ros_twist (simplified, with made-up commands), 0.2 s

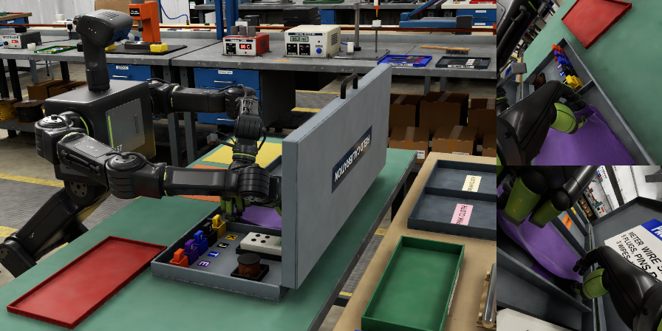R 677 -106 34, 31 25 -92, 0 96 26, 20, tips 15 30 124, 24 65 126, 7 65 125, -10 41 62, -21 39 57. L 504 -109 33, 5 11 -99, 0 99 11, 14, tips 15 -33 124, 24 -62 125, 6 -63 125, -10 -40 63, -21 -40 56. Base. Camera 1179 -1362 679, -42 84 -34, 90 44 -5

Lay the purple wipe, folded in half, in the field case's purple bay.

right_twist: {linear: {x: -0.002, y: -0.001, z: 0.024}, angular: {x: 0.00, y: 0.00, z: 0.00}}
right_gripper: {position: 0.042}
right_thumb: {thumb_x: 0.000, thumb_y: 0.000, thumb_z: 0.000}
right_index: {index_x: 0.000, index_y: 0.000, index_z: 0.000}
right_middle: {middle_x: 0.000, middle_y: 0.000, middle_z: 0.000}
right_ring: {ring_x: 0.000, ring_y: 0.003, ring_z: 0.010}
right_little: {little_x: 0.002, little_y: -0.002, little_z: 0.012}
left_twist: {linear: {x: -0.001, y: -0.003, z: 0.021}, angular: {x: 0.00, y: 0.00, z: 0.00}}
left_gripper: {position: 0.044}
left_thumb: {thumb_x: 0.000, thumb_y: 0.002, thumb_z: 0.003}
left_index: {index_x: 0.001, index_y: -0.025, index_z: 0.004}
left_middle: {middle_x: 0.001, middle_y: -0.012, middle_z: 0.000}
left_ring: {ring_x: 0.000, ring_y: 0.004, ring_z: 0.011}
left_little: {little_x: 0.000, little_y: 0.000, little_z: 0.000}
cmd_vel: {linear: {x: 0.000, y: 0.000}, angular: {z: 0.00}}
